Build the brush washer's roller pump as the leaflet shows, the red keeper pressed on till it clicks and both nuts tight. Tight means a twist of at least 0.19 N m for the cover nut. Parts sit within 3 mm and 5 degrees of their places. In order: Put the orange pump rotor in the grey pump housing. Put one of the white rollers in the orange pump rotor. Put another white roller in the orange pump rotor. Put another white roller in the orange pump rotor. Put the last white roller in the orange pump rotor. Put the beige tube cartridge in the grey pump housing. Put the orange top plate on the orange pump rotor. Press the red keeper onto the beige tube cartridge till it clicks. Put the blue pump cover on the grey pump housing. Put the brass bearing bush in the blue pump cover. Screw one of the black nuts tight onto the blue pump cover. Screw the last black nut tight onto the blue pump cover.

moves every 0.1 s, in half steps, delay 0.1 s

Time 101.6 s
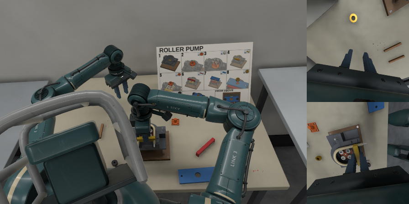C544 R481673379500600500499500400012e552624355 L452677445500600500429500429033e397632394

R500512500
R500500500
hold
hold
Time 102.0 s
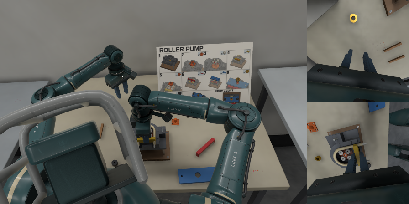C544 R481674379499600500499500400012e552624355 L452677445500600500429500429033e397632394

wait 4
R501500498
R501500498501502498500
R501500498
hold
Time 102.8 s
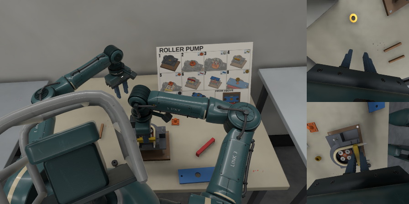C544 R481674379500600500499500400012e552624355 L452677445500600500429500429033e397632394

R500504500
R500508500
R500510500
R500510500
